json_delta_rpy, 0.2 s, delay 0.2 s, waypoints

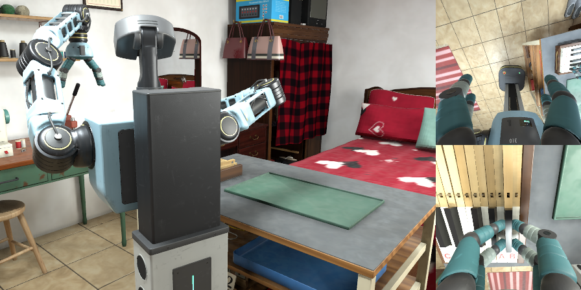R 407 -385 83, 0 -2 -100, -98 -21 0, 5, tips 19 -10 130, 19 11 130, -19 11 130, -19 -10 130. L 475 60 429, 0 0 -100, 0 -100 0, 112, tips 19 66 131, 19 -66 131, -19 -66 131, -19 66 131. Base. Camera -874 406 520, 81 -54 -23, -56 -83 0

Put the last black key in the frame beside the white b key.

{"right": {"position": {"x": 1.3, "y": 0.2, "z": -5.8}, "rotation": {"roll": 0.0, "pitch": 0.2, "yaw": 0.0}, "grip": 0.00, "thumb": {"thumb_x": 0.0, "thumb_y": 10.5, "thumb_z": -4.7}, "index": {"index_x": 0.0, "index_y": -17.5, "index_z": -8.7}, "middle": {"middle_x": 0.0, "middle_y": -16.8, "middle_z": -8.1}, "ring": {"ring_x": 0.0, "ring_y": 16.9, "ring_z": -8.3}}, "left": {"position": {"x": -0.3, "y": -0.5, "z": 0.1}, "rotation": {"roll": -0.1, "pitch": -0.1, "yaw": 0.0}}, "base": {"forward": 0.0, "left": -0.2, "turn_left": 0.1}}
